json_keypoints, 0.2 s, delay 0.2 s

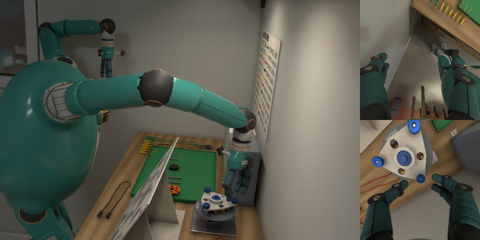R 504 -464 119, 0 0 -100, 86 51 0, 48, tips 0 -33 145, 12 32 147, -12 32 146. L 253 375 299, 0 0 -100, 0 -100 0, 126, tips 0 75 145, 12 -74 147, -12 -74 147. Base. Camera -59 -1386 691, 35 88 -31, 94 -34 7
{"right": {"points": [503.5, -464.2, 239.0, 474.3, -481.5, 119.0, 532.8, -447.1, 119.0], "thumb": [0.0, -33.1, 145.5], "index": [11.5, 32.1, 146.7], "middle": [-11.5, 31.6, 146.2]}, "left": {"points": [252.6, 375.1, 418.6, 252.9, 302.4, 298.4, 252.9, 448.5, 298.8], "thumb": [0.0, 75.1, 145.4], "index": [11.5, -74.0, 146.6], "middle": [-11.5, -74.0, 146.6]}, "base": [0.0, 0.0, 0.000]}

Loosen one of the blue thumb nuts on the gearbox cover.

{"right": {"points": [503.4, -464.1, 222.5, 477.8, -476.3, 102.5, 529.2, -452.1, 102.5], "thumb": [0.0, -26.3, 145.0], "index": [11.5, 26.5, 146.2], "middle": [-11.5, 26.9, 146.3]}, "left": {"points": [252.3, 375.3, 418.6, 252.6, 302.6, 298.4, 252.6, 448.7, 298.8]}, "base": [-0.2, 0.1, 0.000]}
